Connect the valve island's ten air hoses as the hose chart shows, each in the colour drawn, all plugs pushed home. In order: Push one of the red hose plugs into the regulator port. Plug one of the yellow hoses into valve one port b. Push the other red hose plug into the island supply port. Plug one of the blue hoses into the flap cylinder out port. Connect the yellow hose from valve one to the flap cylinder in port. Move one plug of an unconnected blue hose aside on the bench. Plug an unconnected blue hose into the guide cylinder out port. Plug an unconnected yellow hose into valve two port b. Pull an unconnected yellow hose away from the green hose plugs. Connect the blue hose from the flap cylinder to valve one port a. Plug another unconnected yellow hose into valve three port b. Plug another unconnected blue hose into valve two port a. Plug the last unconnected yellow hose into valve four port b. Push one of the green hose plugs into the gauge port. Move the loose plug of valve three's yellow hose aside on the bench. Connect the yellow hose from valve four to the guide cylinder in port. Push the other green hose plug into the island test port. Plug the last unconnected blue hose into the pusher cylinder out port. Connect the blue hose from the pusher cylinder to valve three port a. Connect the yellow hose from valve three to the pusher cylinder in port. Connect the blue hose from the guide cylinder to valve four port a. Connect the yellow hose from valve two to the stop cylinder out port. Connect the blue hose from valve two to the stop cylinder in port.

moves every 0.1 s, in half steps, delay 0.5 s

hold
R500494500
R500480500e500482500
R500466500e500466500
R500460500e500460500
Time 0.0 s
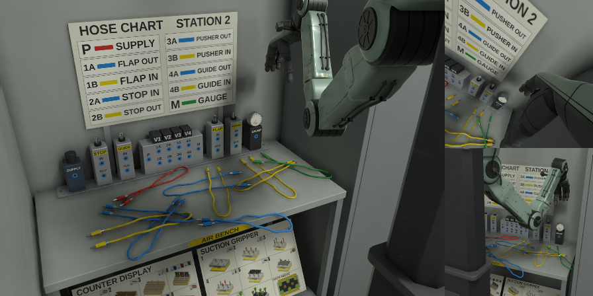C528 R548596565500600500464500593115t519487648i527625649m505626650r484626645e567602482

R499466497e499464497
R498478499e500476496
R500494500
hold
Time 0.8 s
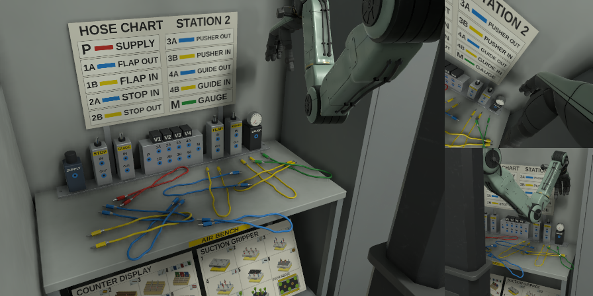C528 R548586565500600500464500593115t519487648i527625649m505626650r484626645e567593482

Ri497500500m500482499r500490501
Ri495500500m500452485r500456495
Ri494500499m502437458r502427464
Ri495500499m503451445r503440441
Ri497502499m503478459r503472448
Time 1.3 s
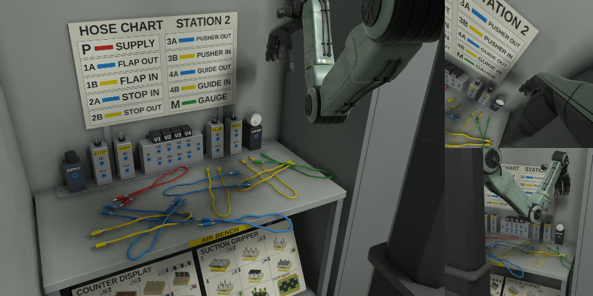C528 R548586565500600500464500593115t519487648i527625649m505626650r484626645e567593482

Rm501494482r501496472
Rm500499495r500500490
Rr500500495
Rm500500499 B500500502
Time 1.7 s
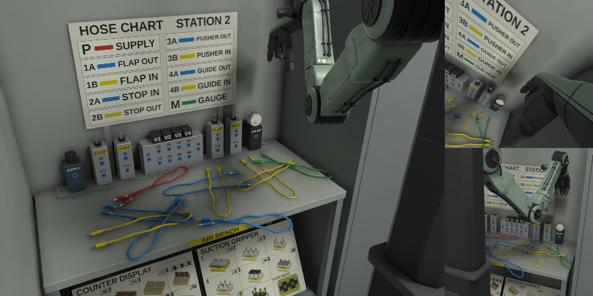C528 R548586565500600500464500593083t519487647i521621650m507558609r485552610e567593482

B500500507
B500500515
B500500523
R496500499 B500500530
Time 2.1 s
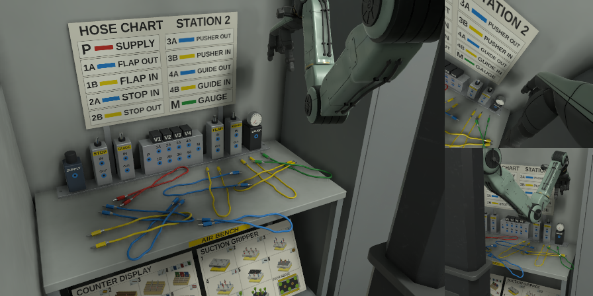C528 R548586565500600500464500593083t520487647i520625648m508553590r486549581e567593482

B500500537
B500500544
R498500499 B500500549
B500500554
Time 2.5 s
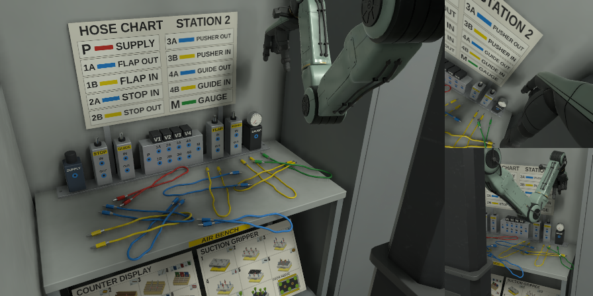C528 R541586564500600500460500592083t520487647i519625648m508553590r487548580e563593481

B500500558
B500500562
B500500564
B500500565
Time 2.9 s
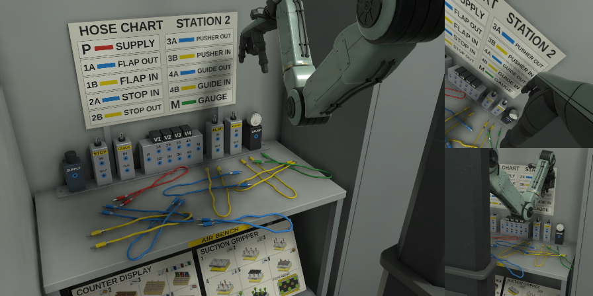C528 R518586558500600500449500586083t520487647i519625648m508553590r487548580e551593478

B500500567
B500500566
B500500565
B500500562
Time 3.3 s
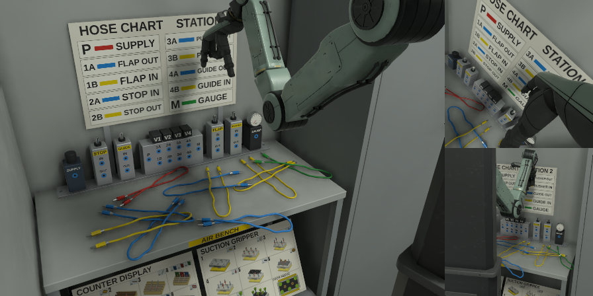C528 R488586544500600500433500575083t520487647i519625648m508553590r487548580e535593472

B500500560
B500500556
B500500552
B500500546
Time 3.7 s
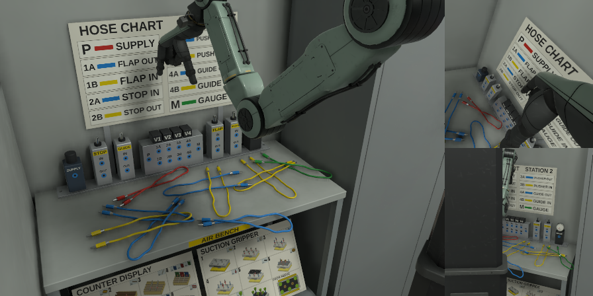C528 R458586522500600500420500560083t520487647i519625648m508553590r487548580e519593461

B500500539
B500500533
B500500526
R502500502 B500500519
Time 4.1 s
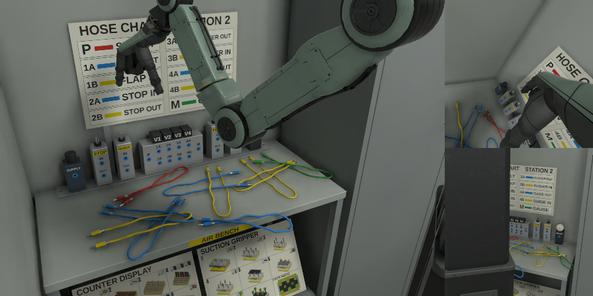C528 R437586499500600500411500545083t520487647i519625648m508553590r487548580e507593450

B500500511
R501500504 B502500504
B509500500
B520500499
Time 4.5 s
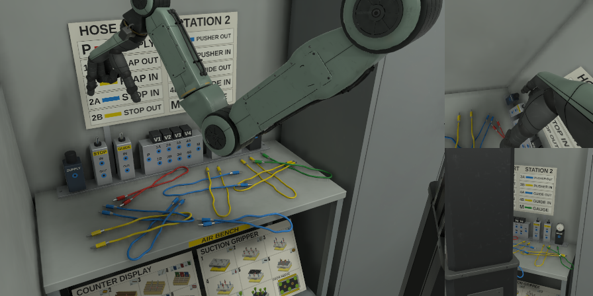C528 R426586484500600500406500535083t520487647i519625648m508553590r487548580e501593442

B533500499
B543500499
B550500499
R496502501 B553500500
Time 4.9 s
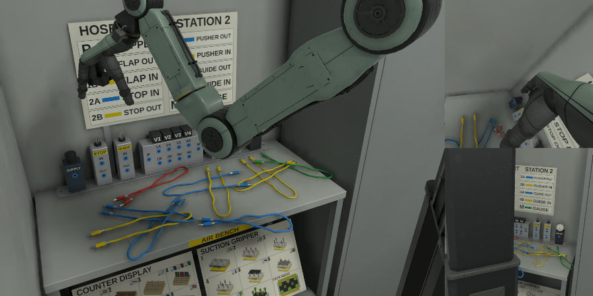C528 R424586481500600500406500533083t520487647i519625648m508553590r487548580e499593441

B553500500
B548500500
B541500499
B532500499
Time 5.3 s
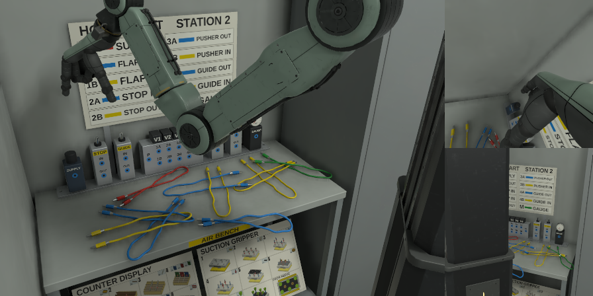C528 R406587488500600500406500533083t520487647i519625648m508553590r487548580e482593447

B521500500
hold
hold
hold
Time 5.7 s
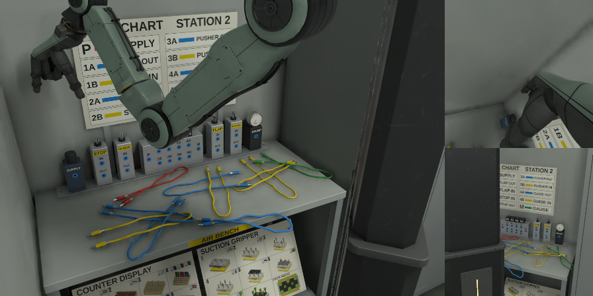C528 R386587495500600500406500533083t520487647i519625648m508553590r487548580e462593455

hold
hold
hold
hold
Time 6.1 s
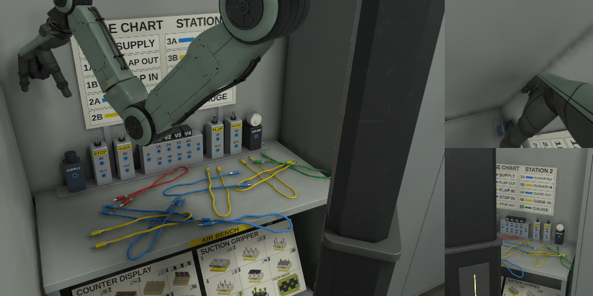C528 R381587497500600500406500533083t520487647i519625648m508553590r487548580e457593456

hold
hold
hold
E497500
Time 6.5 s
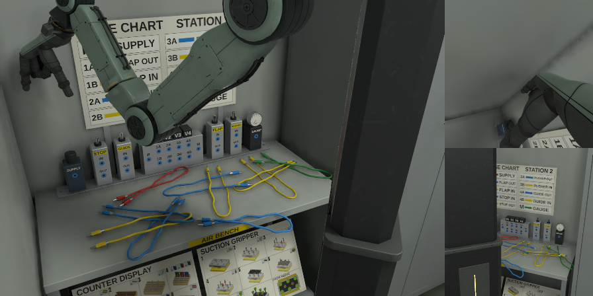C528 R381587497500600500406500533083t520487647i519625648m508553590r487548580e457593456

E480497
E451492
E417487
E388483
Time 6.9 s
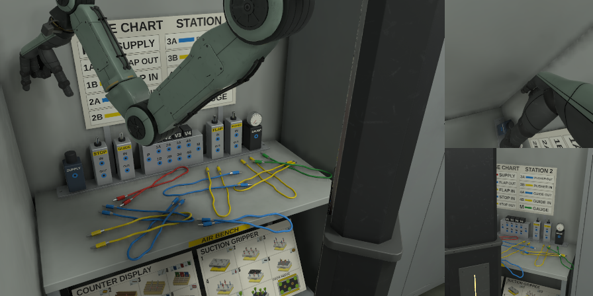C528 R382586497500600500406500533083t520487647i519625648m508553590r487548580e457593456

E372481
E370480
E384482
E412487
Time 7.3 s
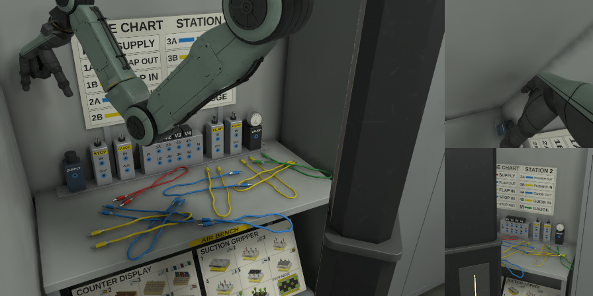C528 R382586497500600500406500533083t520487647i519625648m508553590r487548580e457593456

E448492
hold
hold
hold
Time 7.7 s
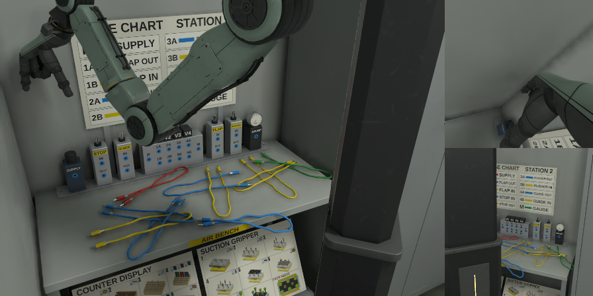C528 R382586497500600500406500533083t520487647i519625648m508553590r487548580e457593456

hold
hold
hold
R507516504498502499500t500502501i500498501
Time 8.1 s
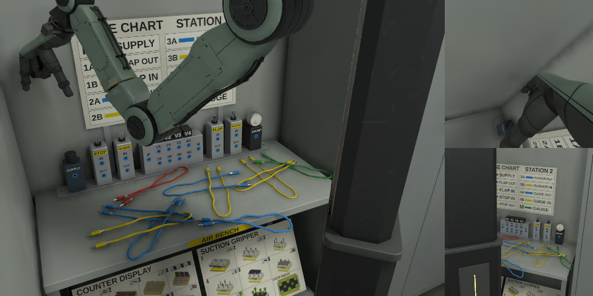C528 R382586497500600500406500533083t520487647i519625648m508553590r487548580e457593456

R517538510496506500500t500505501i500495501
R531564518493510500500t500508501i500492501
R543586525489514499500t500510501i500491501
R550600529485518498500t500509500i500490500
R552606530484522500500t500506500i500490500
R552610530484524500500t500504498i500490500
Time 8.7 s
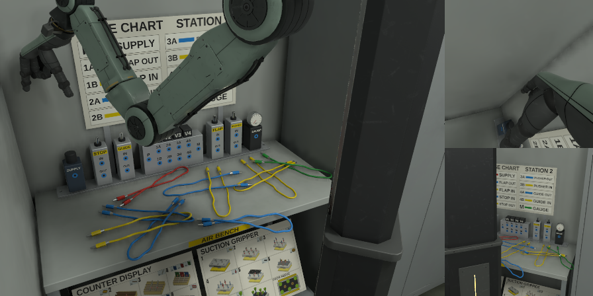C528 R383589497500600499406501534081t520488648i520623649m508553590r487548580e460595456

R552608530483524502500t500504499i500490495
R554608531483524502500t499507500i500489489
R555608529483526502500t500508499i502490484
R555608529482526503500t500509494i502491486
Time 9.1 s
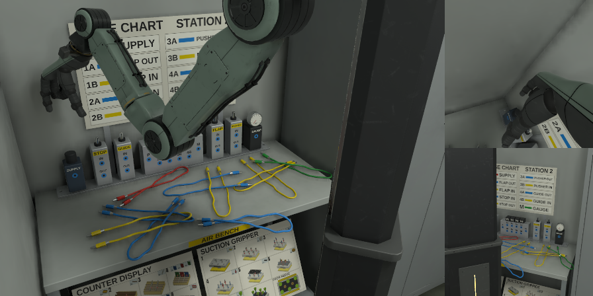C528 R391605502501600491410504543065t520498650i520612650m508553590r487548580e469602454

R553608528484526504500t501510487i502492492
R551604527486524504500t502511482i502491497
R550598526488520505500t502510486i501490500
R544588523491516504500t501509493i501490500
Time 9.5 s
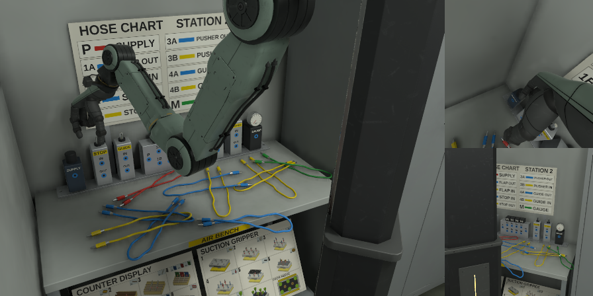C528 R404633509496597476421512560048t519506649i520595642m508553590r487548580e485612449

R536574521495512501500t500510498i500495500
R528554516497508501500t500508499i500495499
R518534508499506502500i500497500
R508516502t500506500
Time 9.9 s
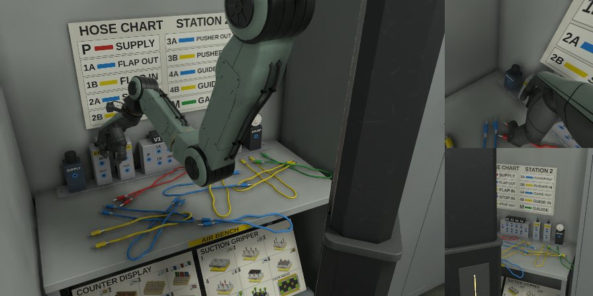C528 R415656514488593465432518571028t522521633i523583631m508553590r487548580e494616446

Rt500501499i500498499
R500498500t501508496i502489495m500500497r500500497
Rt501500500i501500500m500500499r500500499
R498502499t500502501i499503501m500500501r500500501
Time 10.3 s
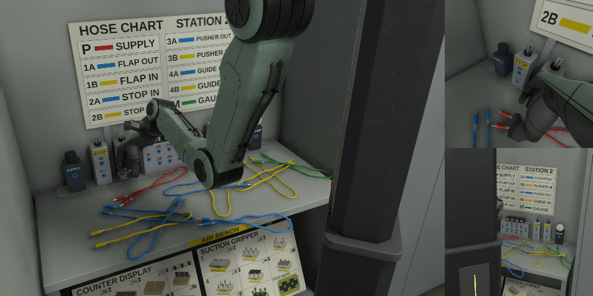C528 R422670518483591461438521576012t522532629i524575631m508552590r487548580e497617445

R493510492499500495500t500500502
R489518482499500490500i499502501m500500501r500500501
R483526474499502486500t500501500
R481534468497502485500
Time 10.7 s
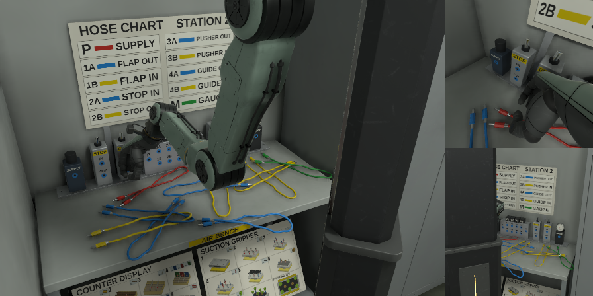C528 R423672518483591462439521576003t522538627i525568628m508552588r487548578e497617445

R485532478500500488500
R493526489500500493500
R498520496
R498514499
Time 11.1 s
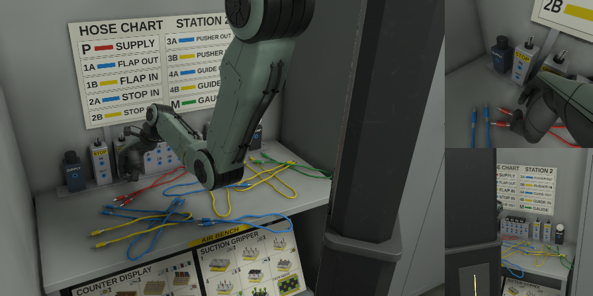C528 R421675516487591461440524576005t523538629i524574630m508552590r487548580e495617444

R500506500
hold
Rt499501500i500498500
R500502500t500504500i501495500
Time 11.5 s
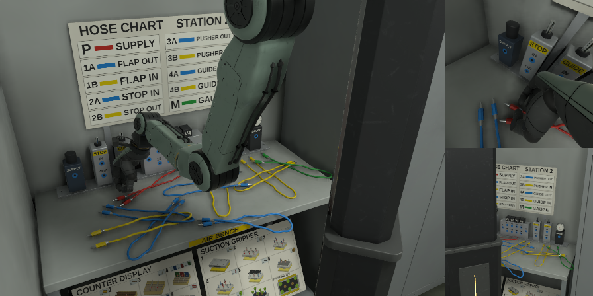C528 R419681511494591460443530576005t523539628i524574631m508552590r487548580e493617444

Rt500504500i501495500
Rt500504500i501495500
Rt500503500i500495500
Rt500503500i500495500
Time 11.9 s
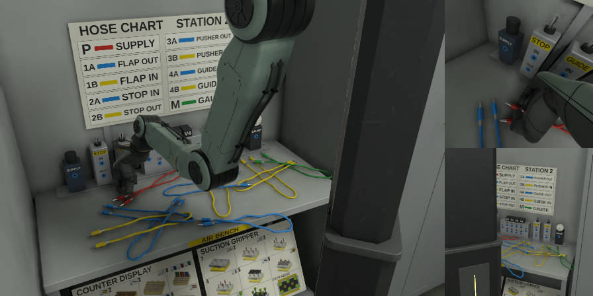C528 R419682511494591460443530576005t522539628i524573631m508552590r487548580e493617444

Rt500503500i500496500
Rt500504500
Rt500504500
Rt500501500
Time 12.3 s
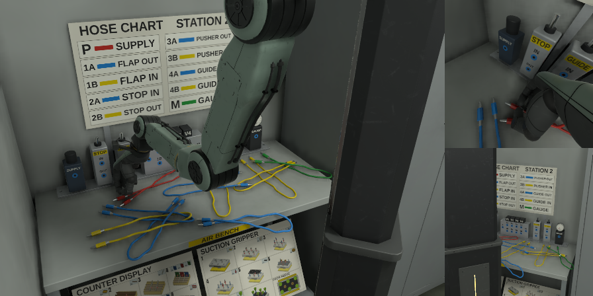C528 R419683512494591460443530576000t522544628i525567631m508552590r487548580e493617444

Rt500501499i501496498m500500498r500500498
Rm500500496r500500496
hold
Rm500500496r500500497
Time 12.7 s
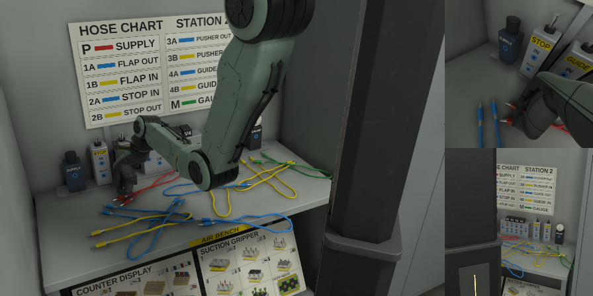C528 R419683512494591460443530576000t522548629i525564631m508552590r487548580e493617444

Ri500498499m500500497r500501497
Rm500500497
hold
hold
Ri500499499
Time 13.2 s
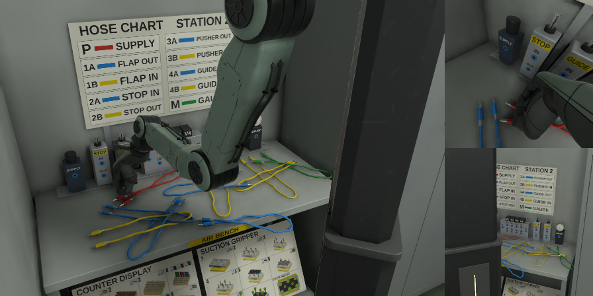C528 R419683511494591460443530576000t522547629i525562631m508552586r487548576e493617444

R501500498501502503500t500498500i499504500m500500503r500499502
R499500497t500494500i499509500m500501504r500499505
R498500496500500500500t500501500i500499500m500500506r500499506
R495498497t500501500i500499500
Rt501508497i501492497m500500501r500501500
